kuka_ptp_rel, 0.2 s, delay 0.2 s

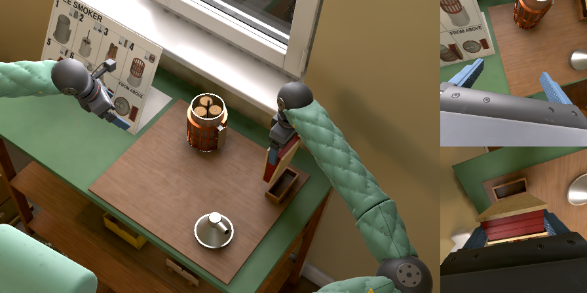R joints 104 54 -95 102 -80 95 -24, 780 -312 974, 0 1 -100, -95 31 1, 92. L joints 108 55 -92 123 -89 68 28, 698 144 1024, 36 -34 -87, -67 -74 1, 110. Torso joints 506. Camera -222 -411 2320, 57 16 -81, 33 -94 5

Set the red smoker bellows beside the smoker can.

R: PTP_REL {A1 0.04, A2 -2.82, A3 0.74, A4 -0.58, A5 0.50, A6 -0.11, A7 5.41}
R: GRIP(81.5)
